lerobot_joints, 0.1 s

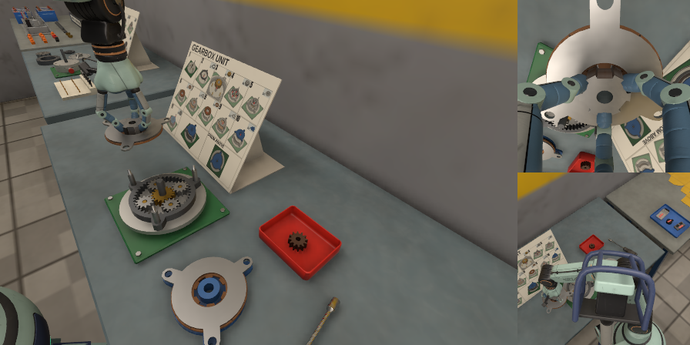R joints -54 9 104 -9 61 39, 258 351 155, 0 1 -100, 94 34 0, 37, tips 0 -25 146, 23 14 146, -22 14 146. Torso joints 198. Base. Camera 350 -281 465, 28 73 -62, 94 -33 3
{"j1.pos": -54.2, "j2.pos": 9.1, "j3.pos": 103.7, "j4.pos": -9.5, "j5.pos": 61.0, "j6.pos": 38.8, "grip.pos": 26, "thumb_x.pos": 0.0, "thumb_y.pos": -25.4, "thumb_z.pos": 145.8, "index_x.pos": 23.2, "index_y.pos": 14.0, "index_z.pos": 145.8, "middle_x.pos": -22.4, "middle_y.pos": 13.6, "middle_z.pos": 145.7, "t1.pos": 197.6, "forward.pos": 0.0, "left.pos": 0.0, "turn_left.pos": 0.0}

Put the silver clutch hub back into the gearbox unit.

{"j1.pos": -48.8, "j2.pos": 4.2, "j3.pos": 108.0, "j4.pos": -9.0, "j5.pos": 61.2, "j6.pos": 33.2, "grip.pos": 15, "thumb_x.pos": 0.0, "thumb_y.pos": 6.6, "thumb_z.pos": 127.6, "index_x.pos": -15.6, "index_y.pos": -9.1, "index_z.pos": 115.9, "middle_x.pos": 15.5, "middle_y.pos": -8.6, "middle_z.pos": 116.8, "t1.pos": 197.8, "forward.pos": 0.0, "left.pos": 0.0, "turn_left.pos": 0.0}
